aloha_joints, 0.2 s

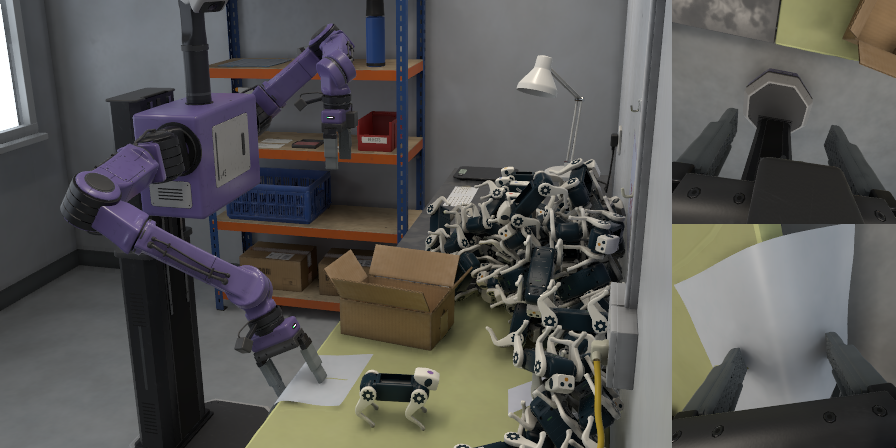R joints 98 91 49 107 52 40 111, 465 -468 742, 46 -1 -89, -89 -1 -46, 84. L joints 133 22 72 104 98 99 -137, 397 17 1069, 0 0 -100, 0 -100 0, 94. Torso joints 704. Camera 985 -1773 1512, -30 90 -31, 95 31 -3
[2.326, 0.387, 1.262, 1.824, 1.719, 1.726, -2.391, 1.00, 1.717, 1.581, 0.858, 1.875, 0.909, 0.699, 1.935, 0.89, 0.704]

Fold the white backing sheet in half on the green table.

[2.325, 0.383, 1.262, 1.819, 1.719, 1.727, -2.393, 1.00, 1.691, 1.616, 0.782, 1.897, 0.545, 0.432, 2.375, 0.78, 0.703]
